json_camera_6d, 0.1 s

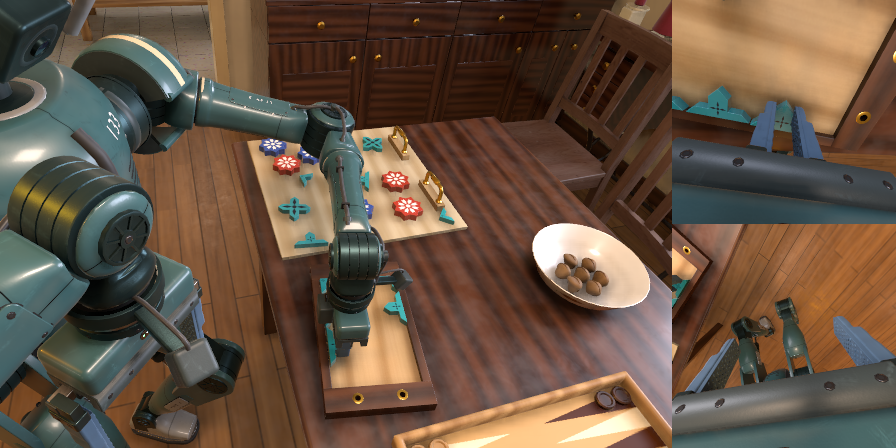R -168 147 428, -8 73 68, -42 60 -68, 110. L 10 194 771, -8 73 68, 12 69 -72, 20. Base. Camera 701, 8 -73 -68
{"right": {"position": [-0.168, 0.147, 0.428], "rotation": [0.905, 0.338, -0.259, -0.419, 0.598, -0.683], "gripper": 0.110}, "left": {"position": [0.010, 0.194, 0.771], "rotation": [0.989, -0.027, 0.144, 0.123, 0.687, -0.716], "gripper": 0.020}, "base": [0.000, 0.000, 0.000]}

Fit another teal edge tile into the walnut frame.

{"right": {"position": [-0.168, 0.147, 0.428], "rotation": [0.905, 0.338, -0.259, -0.419, 0.598, -0.683], "gripper": 0.110}, "left": {"position": [0.009, 0.196, 0.773], "rotation": [0.989, -0.028, 0.143, 0.123, 0.686, -0.717], "gripper": 0.014}, "base": [0.000, 0.000, 0.000]}
